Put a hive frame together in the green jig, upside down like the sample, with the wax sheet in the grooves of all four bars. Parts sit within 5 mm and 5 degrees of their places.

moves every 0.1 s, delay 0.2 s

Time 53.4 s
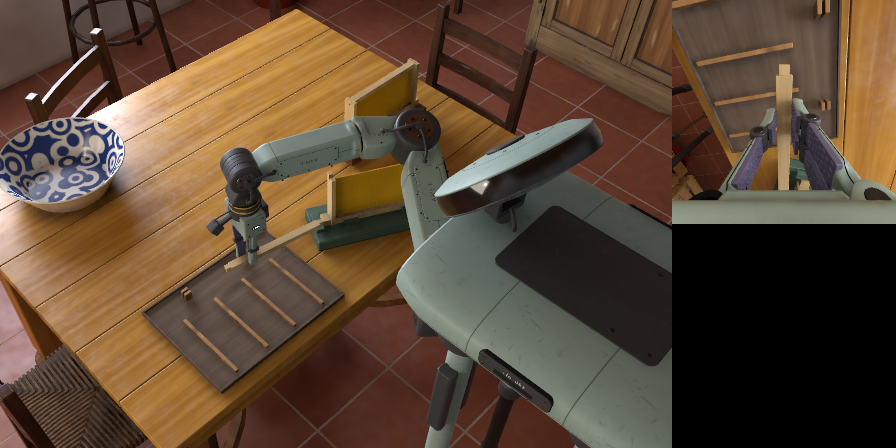C548 R459818522499600500444499583017e546760548

R536478530500508499500
R536480531500508500500
R537481531500507500500
R538482532500506499500
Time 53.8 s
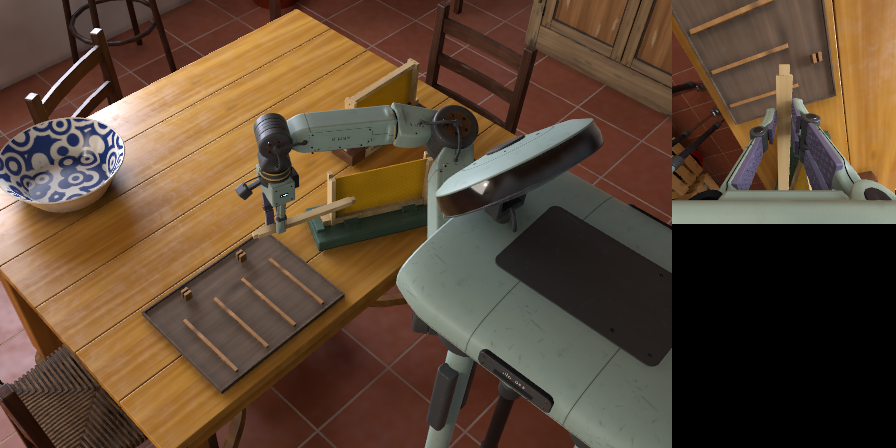C548 R476807537499600500457500590017e568757546

R537484532500505499500
R538486533500505499500
R539489533500504499500
R538492532500503499500
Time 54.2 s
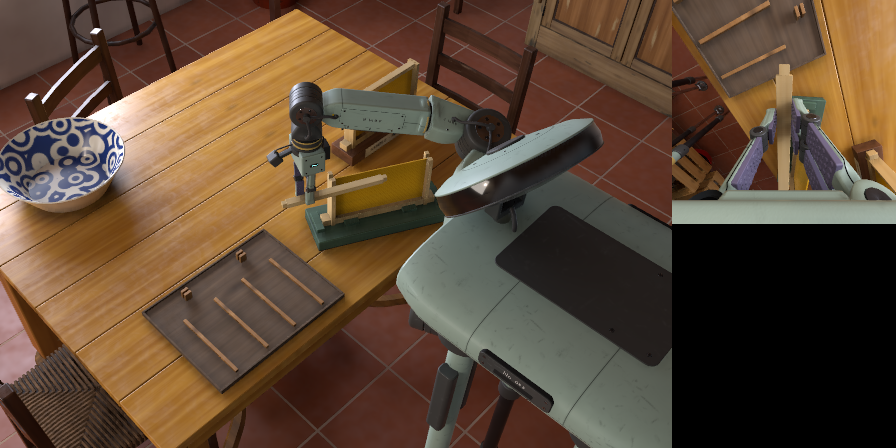C548 R491800550499600500464500593017e580756543

R538494532501502500500
R534498529501501500500
R526504522
R517508514
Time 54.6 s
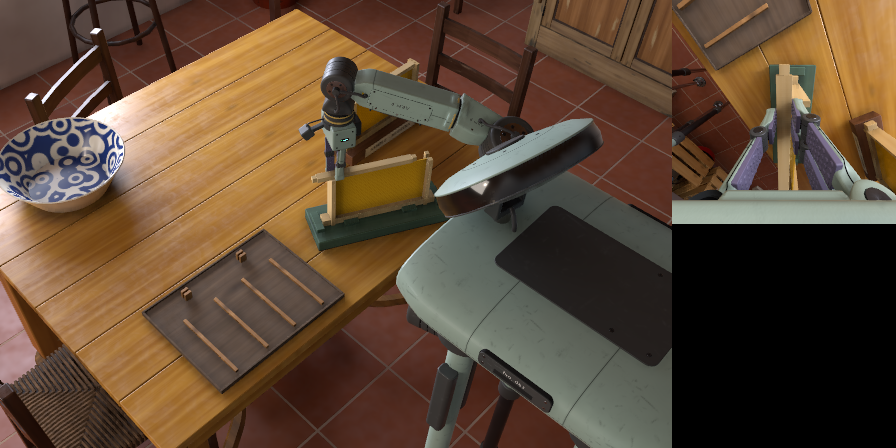C548 R507796564499600500469500595017e591758539

R507508506
R502505502
R500502500
hold
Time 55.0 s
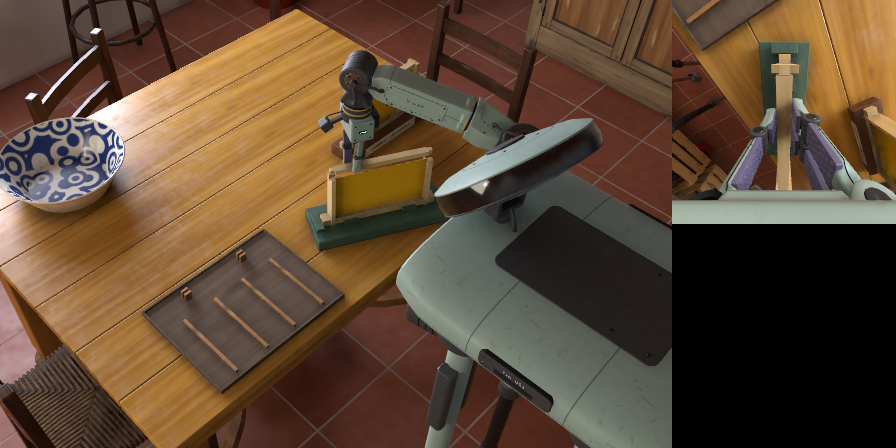C548 R515799571500600500469500595017e596761538

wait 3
R500501500
R500503500
R500505500
R500505500
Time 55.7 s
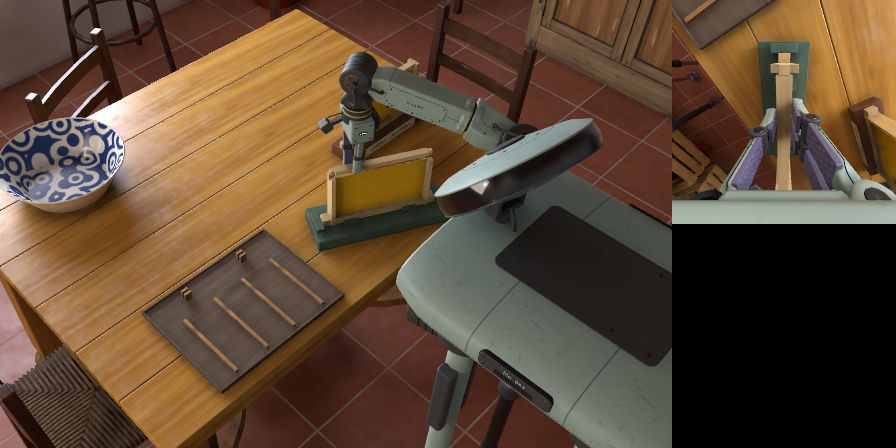C548 R515799571500600500469500595017e596761538

R500505500
R500505500
R500505500
R500505500
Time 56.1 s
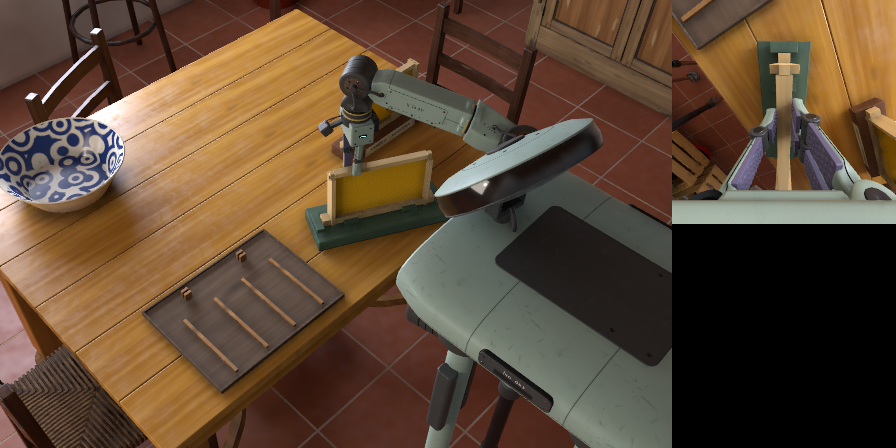C548 R515802571500600500469500595017e597762538

R500505500
R500504500
R500503500
R500502500
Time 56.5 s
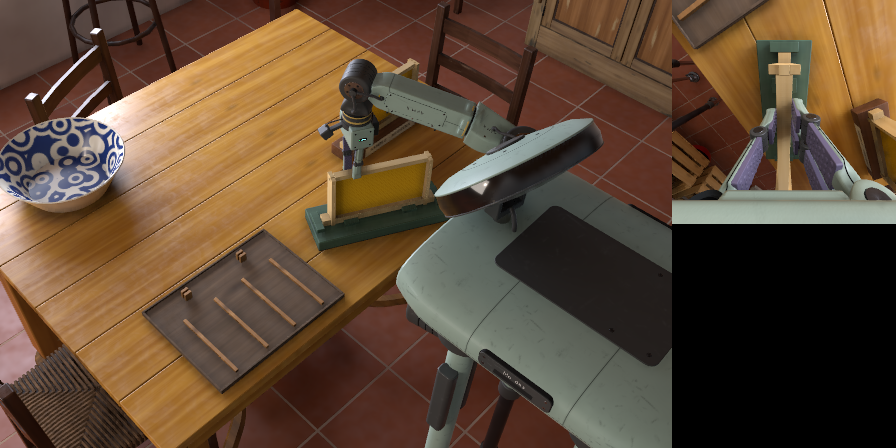C548 R515804571500600500469500595017e597764539

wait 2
R500502500500500500540
R500501500500500500540
R500501500500500500540
R500499500500500500540
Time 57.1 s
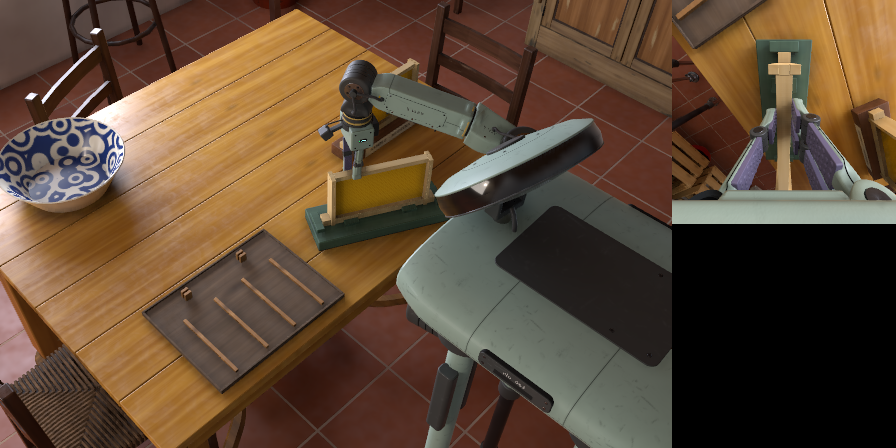C548 R515804571500600500469500595017e597764539

R500498500500500500540
R500497500500500500540
R500493500500500500540
R500486499500500500540
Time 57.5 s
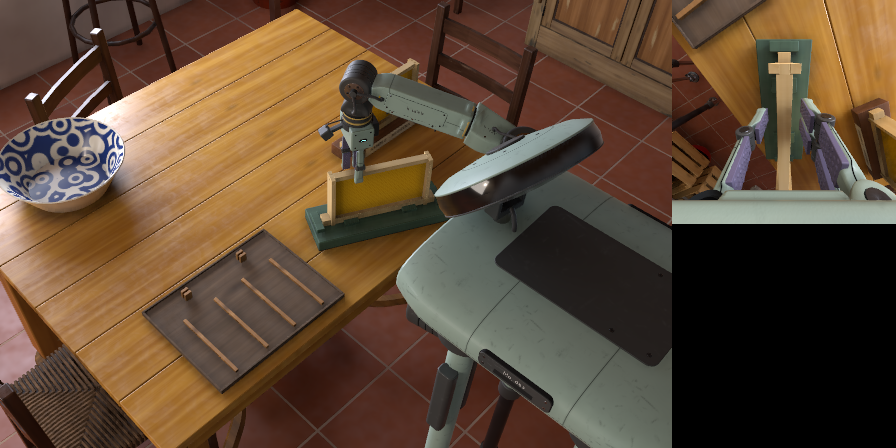C548 R515804571500600500469500595045e597764539

R501476496500500500540
R503467490500500500540
R507464481500500500539
R509466473
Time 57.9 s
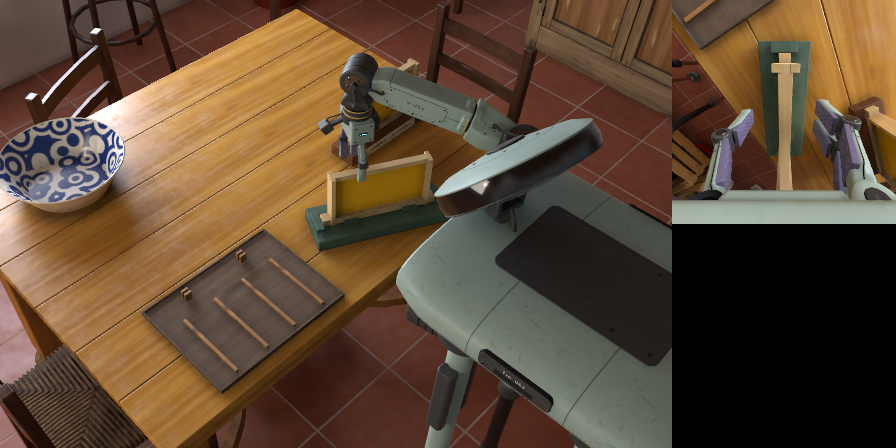C548 R515798570500600500469500595081e596761538

R509472474
R507480480
R504487487e503498497
R502493493e500504502
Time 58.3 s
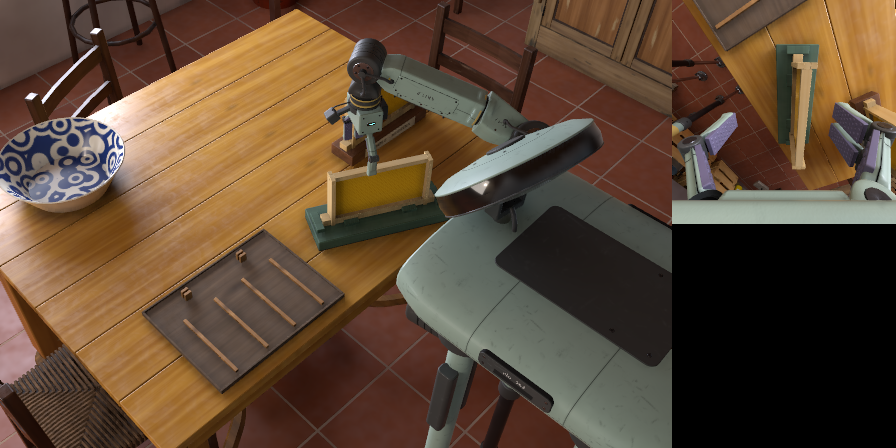C548 R519784561500600501469499595116e599754533

hold
hold
R500500500
hold
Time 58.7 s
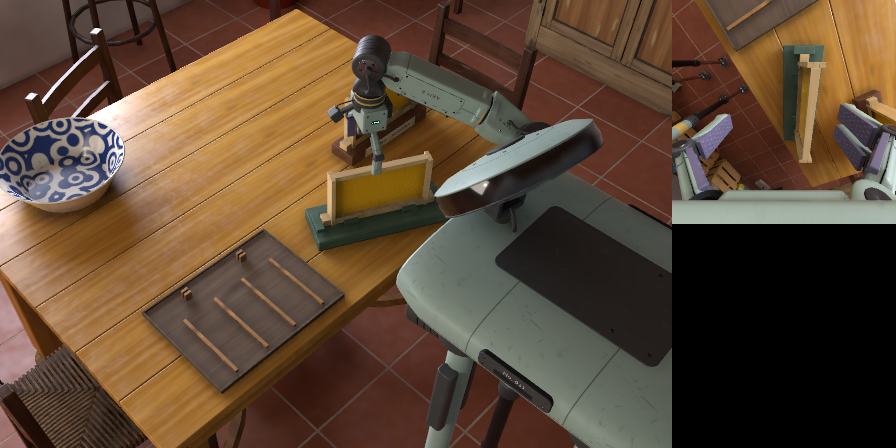C548 R520780557500600500469499595120e600754532

hold
hold
hold
hold
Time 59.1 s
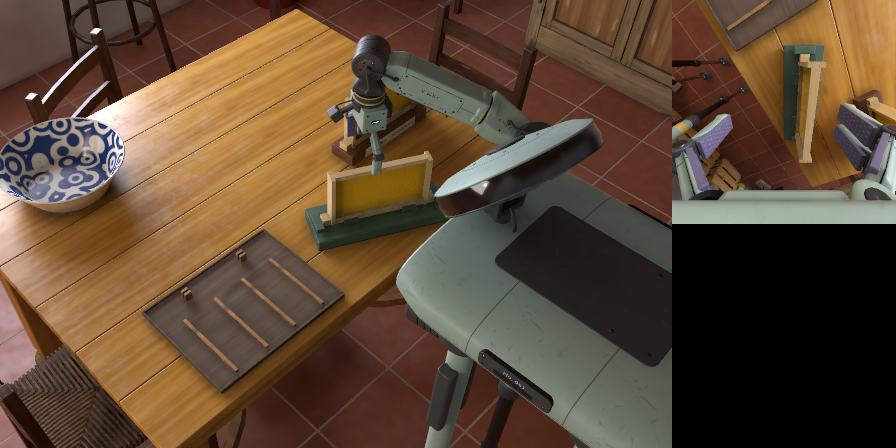C548 R520780557500600500469500595120e600754532

hold
hold
hold
hold
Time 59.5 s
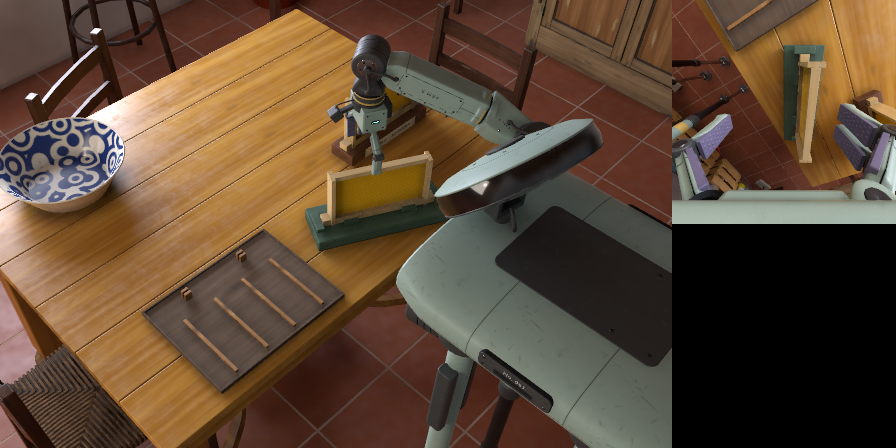C548 R520780557500600500469500595120e600754532

done
